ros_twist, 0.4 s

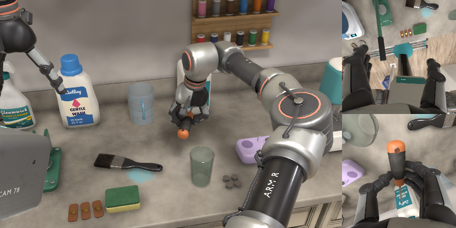R 716 -191 1072, 21 13 -97, 13 98 16, 22, tips 0 -21 144, 23 20 146, 0 19 146, -23 18 146. L 465 134 1319, 0 0 -100, 0 -100 0, 126, tips 0 76 145, 23 -74 147, 0 -74 147, -23 -74 147. Base. Camera -93 -245 1670, 81 10 -58, 12 -99 -1

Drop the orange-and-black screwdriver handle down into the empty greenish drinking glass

right_twist: {linear: {x: -0.095, y: -0.048, z: 0.139}, angular: {x: 0.45, y: -0.77, z: 0.44}}
right_gripper: {position: 0.007}
right_thumb: {thumb_x: 0.000, thumb_y: 0.000, thumb_z: 0.000}
right_index: {index_x: 0.000, index_y: 0.000, index_z: 0.000}
right_middle: {middle_x: 0.000, middle_y: 0.000, middle_z: 0.000}
right_ring: {ring_x: 0.000, ring_y: 0.000, ring_z: 0.000}
left_twist: {linear: {x: 0.000, y: 0.000, z: 0.000}, angular: {x: 0.00, y: 0.00, z: 0.00}}
left_gripper: {position: 0.126}
left_thumb: {thumb_x: 0.000, thumb_y: 0.000, thumb_z: 0.000}
left_index: {index_x: 0.000, index_y: 0.000, index_z: 0.000}
left_middle: {middle_x: 0.000, middle_y: 0.000, middle_z: 0.000}
left_ring: {ring_x: 0.000, ring_y: 0.000, ring_z: 0.000}
cmd_vel: {linear: {x: 0.000, y: 0.000}, angular: {z: 0.000}}
